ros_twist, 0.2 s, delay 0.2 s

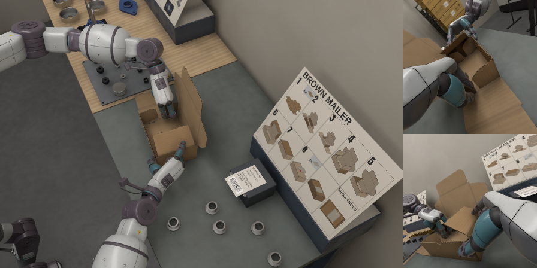R 705 -73 81, 29 86 -42, 93 -15 34, 68, tips 21 -1 153, 21 120 155, 9 54 87. L 784 131 24, 8 -8 -99, 8 99 -7, 0, tips 22 -48 152, 32 -63 154, 6 -68 154. Base. Camera 488 -785 1201, 26 53 -81, 90 -44 0

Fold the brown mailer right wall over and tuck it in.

right_twist: {linear: {x: 0.001, y: 0.013, z: -0.017}, angular: {x: -0.30, y: 0.38, z: -0.02}}
right_gripper: {position: 0.063}
right_thumb: {thumb_x: 0.000, thumb_y: 0.000, thumb_z: 0.000}
right_index: {index_x: 0.000, index_y: -0.006, index_z: 0.002}
right_middle: {middle_x: 0.005, middle_y: 0.000, middle_z: -0.004}
left_twist: {linear: {x: 0.000, y: 0.000, z: 0.000}, angular: {x: 0.00, y: 0.00, z: 0.00}}
left_gripper: {position: 0.000}
left_thumb: {thumb_x: 0.000, thumb_y: 0.000, thumb_z: 0.000}
left_index: {index_x: 0.000, index_y: 0.000, index_z: 0.000}
left_middle: {middle_x: 0.000, middle_y: 0.000, middle_z: 0.000}
cmd_vel: {linear: {x: 0.000, y: 0.000}, angular: {z: 0.00}}
